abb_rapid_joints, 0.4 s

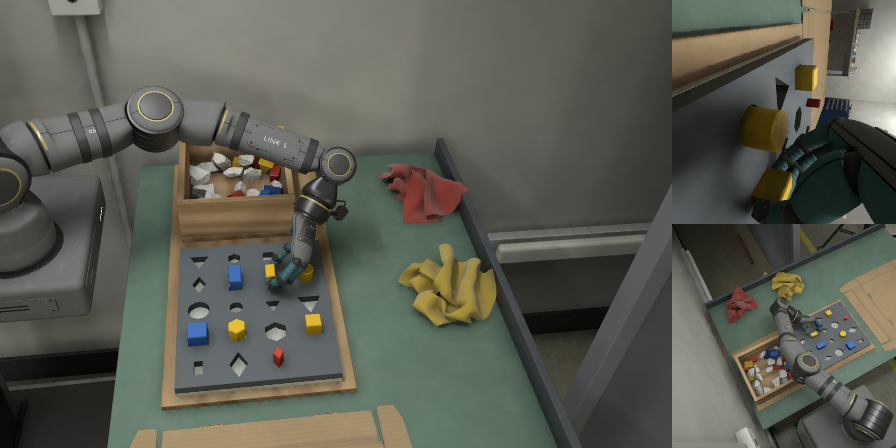R joints -29 85 -62 50 19 100 64, 480 -56 48, -68 1 -73, -2 -100 1, 26, tips 13 19 104, 17 58 105, 4 58 105. Torso joints 505. Base. Camera 421 -851 897, 15 72 -67, 99 -16 5
MoveAbsJ [-29.0,84.6,-61.6,49.9,19.3,100.2,63.6], vmax, fine, tool0;
g_MoveTo 26.4;
Set_thumb [13.5,18.9,104.3];
Set_index [17.4,57.7,105.3];
Set_middle [3.8,58.2,105.2];
Set_torso [504.9];
Set_base [0.0,0.0,0.0];

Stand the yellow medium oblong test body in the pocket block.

g_MoveTo 31.1;
Set_thumb [13.4,15.8,104.6];
Set_index [17.5,59.8,105.5];
Set_middle [3.7,60.2,105.2];
